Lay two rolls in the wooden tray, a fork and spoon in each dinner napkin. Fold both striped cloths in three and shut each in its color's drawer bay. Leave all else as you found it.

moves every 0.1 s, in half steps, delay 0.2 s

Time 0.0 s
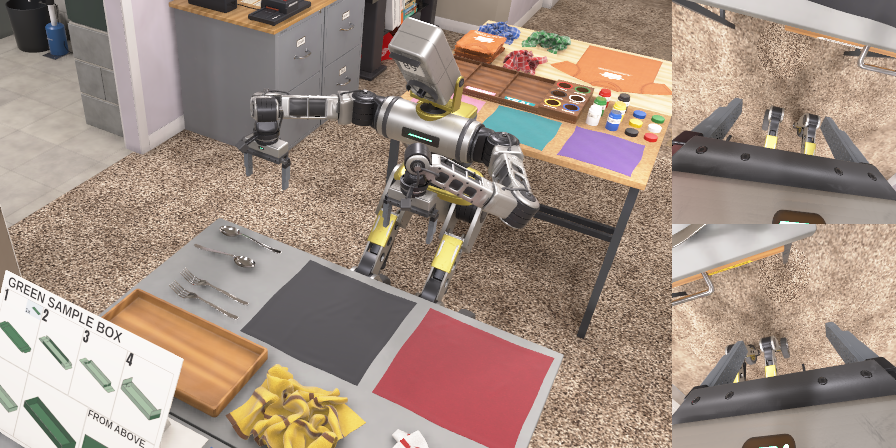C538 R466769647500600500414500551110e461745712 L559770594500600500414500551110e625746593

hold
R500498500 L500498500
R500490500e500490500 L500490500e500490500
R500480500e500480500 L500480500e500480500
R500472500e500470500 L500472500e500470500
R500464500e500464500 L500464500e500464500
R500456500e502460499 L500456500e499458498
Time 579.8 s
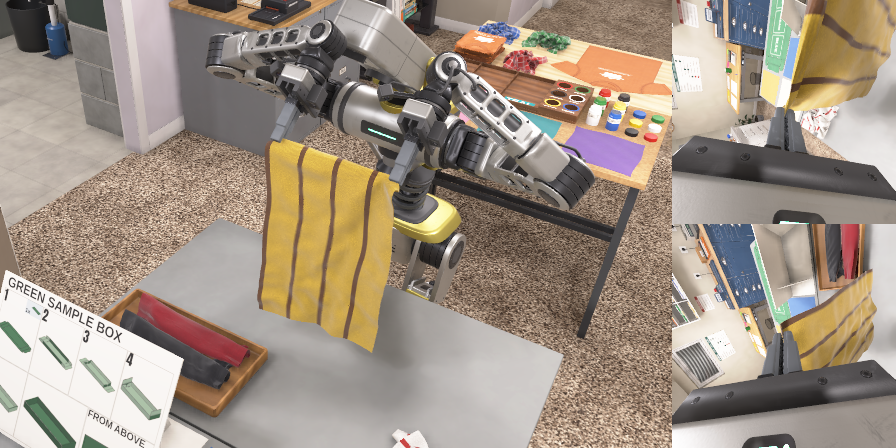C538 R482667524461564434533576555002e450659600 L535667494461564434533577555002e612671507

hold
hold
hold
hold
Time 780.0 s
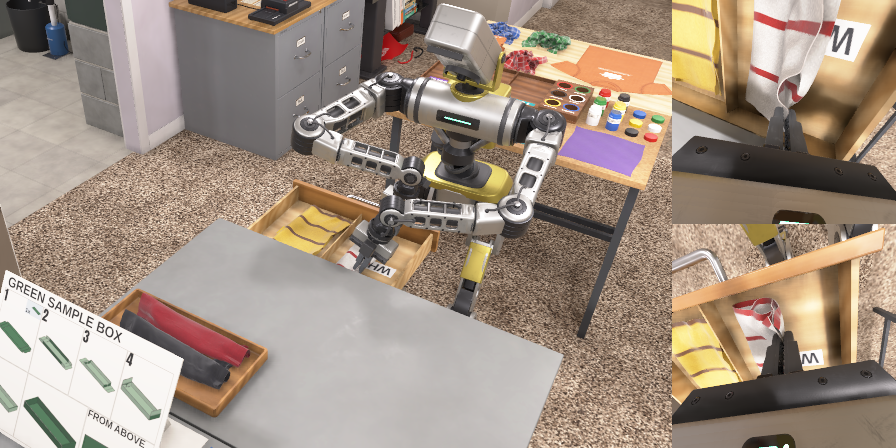C538 R557799630488599510585516450003e495731643 L531800590470595511581532451004e620744580

R516530492502500503500 L521528488498500497500
R515530490502498503500 L520530487498498497500
R513532494501496502500e519510485 L520530487498496494500
R508526494501496502500e517508489 L515524490e506500498
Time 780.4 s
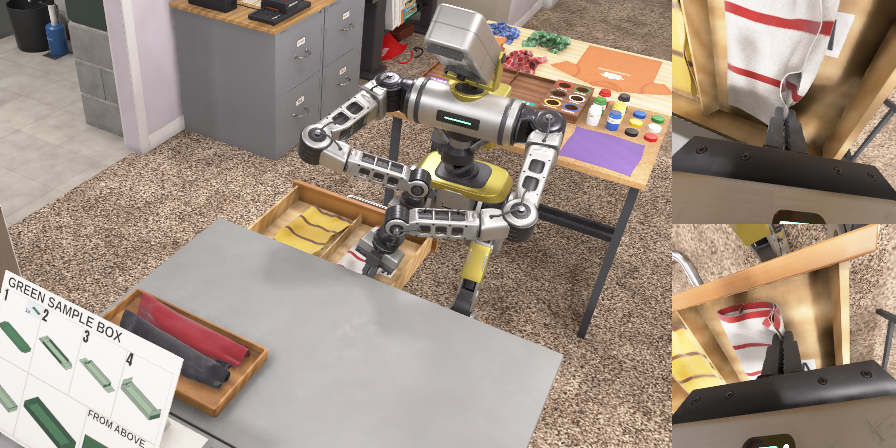C538 R560806628486598512585519450003e500736639 L536807587472596509582529451004e623747580

R507516496 L510516493498498497500
R505508497500498500500 L507508496
hold
R500500500 L500500500
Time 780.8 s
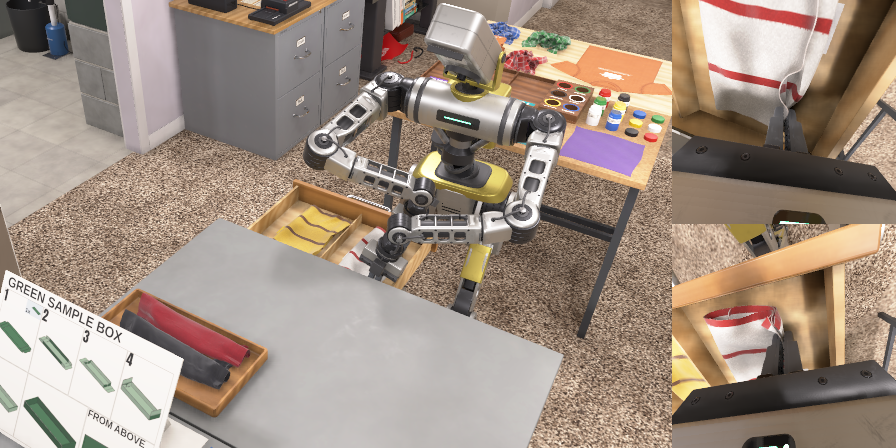C538 R562810627485598512586519452003e503737637 L538811586474596508584526453004e624747580

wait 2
R500500500500500500503 L500500500500500500509
hold
R500502500500500500506 L500500500500500500514
L500500500500500500505
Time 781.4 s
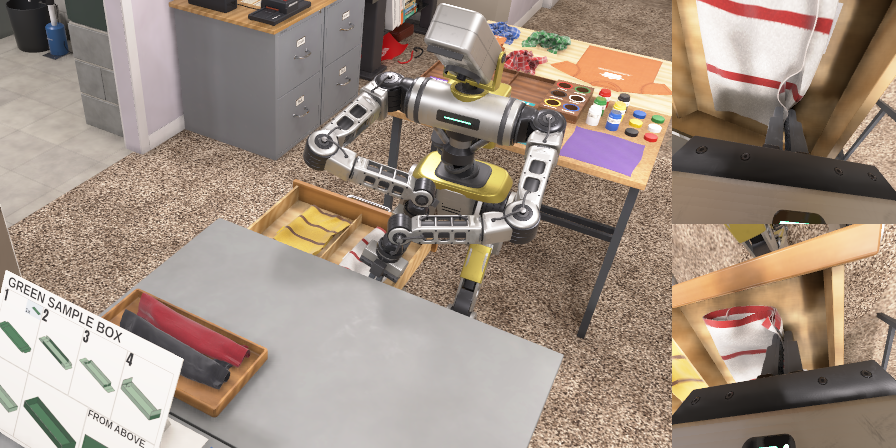C538 R562810627485598512586519453004e503737637 L538811586474596508584526453005e624747580

R502502499500500500507 L502500499500500500497
R503502498
R505500497 L505498497499500498508
R512490492497500495500 L513490491496500493500
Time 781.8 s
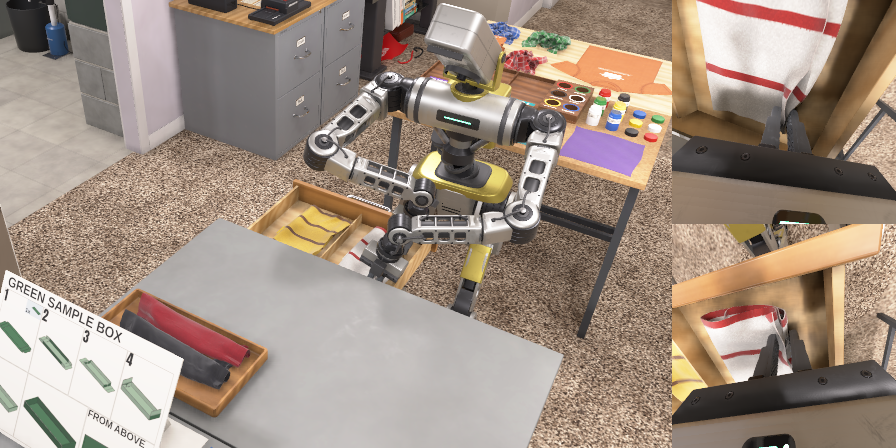C538 R562810627485598512586519453017e503738637 L539811586474596508584526453016e624747580

R519480489496500491500 L518480488494498487500
R515468490494500487500 L515470490492498484500
R510460493492500488505 L510462493490500485500
R505458497493500490500 L508458497492502488500
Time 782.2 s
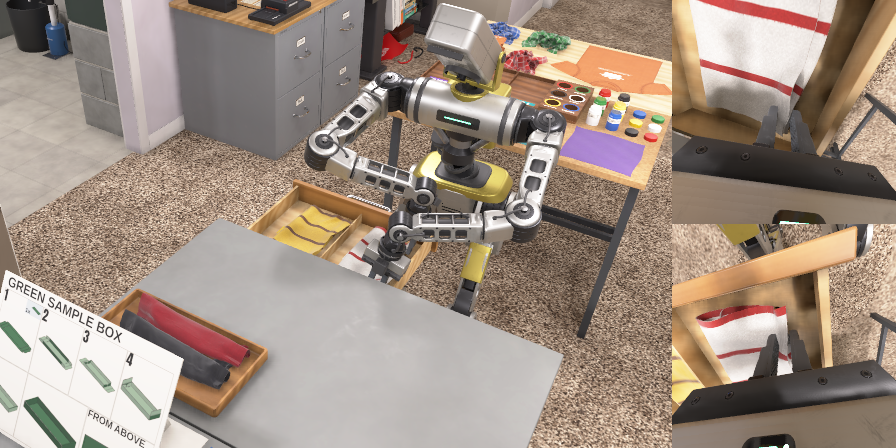C538 R565807625489599510587514452017e502736637 L542808584481598504586519453019e623744579

R503458498496500493500 L506458498496500491505
R502458499497500495500 L504458499498500494500
R498458501 L506458501498500497500
R498456504501500497500 L508458502
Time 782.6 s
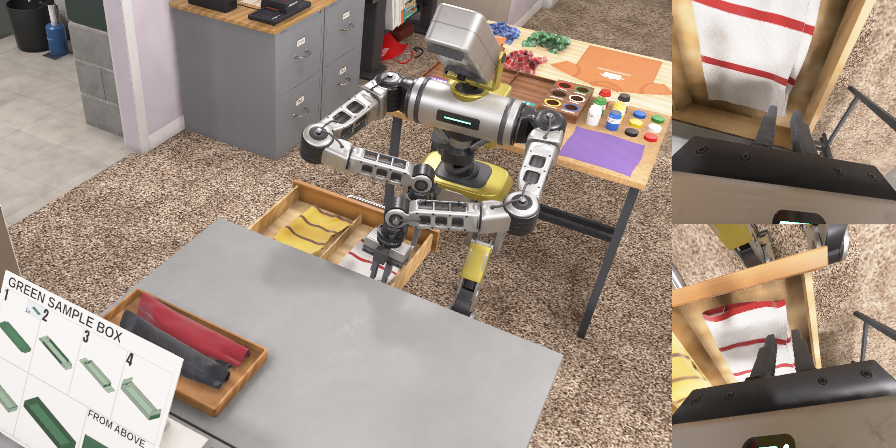C538 R566798625496600505587506452022e499732639 L543798583489599499587509452024e621738578

R498458504501500497505 L509462503499500498500
R495468503 L507468503
R497480502 L504478502
R498490501500500500497
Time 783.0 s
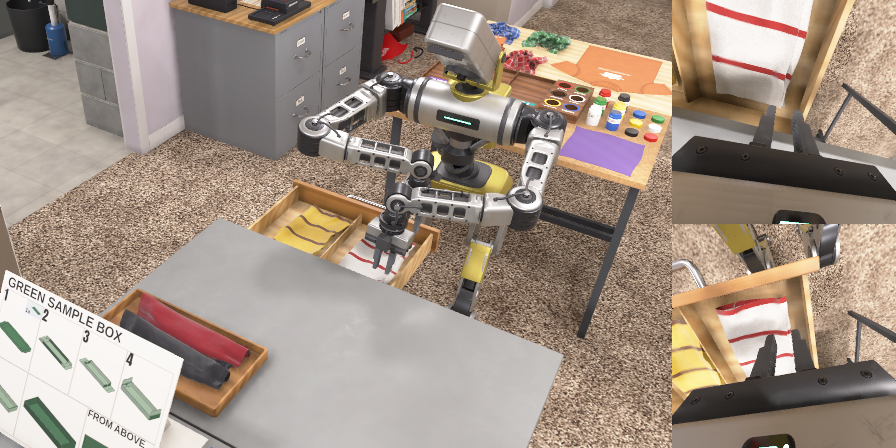C538 R566788625498600505588504452027e497727640 L545790583490599498587508451024e622734576

hold
L500500500
hold
hold
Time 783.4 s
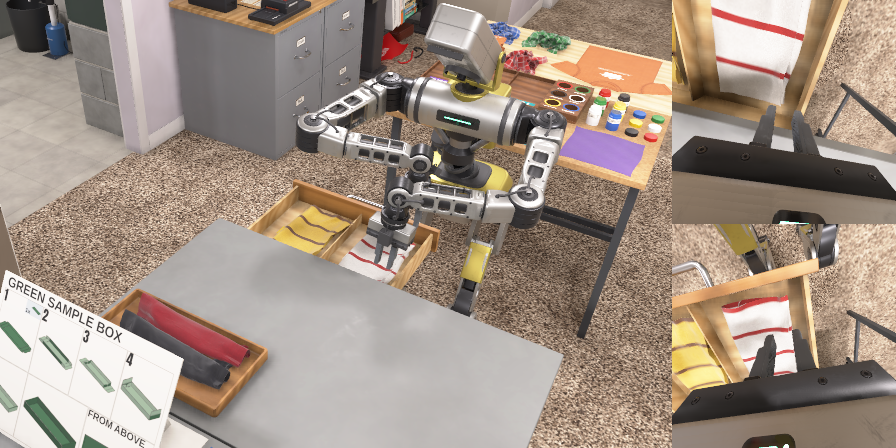C538 R565787625498600505587504452024e497727640 L545788584490600498587508451024e622733576

hold
B498500500
B490500500
B475500500
B460500500
B450500500
B449500500
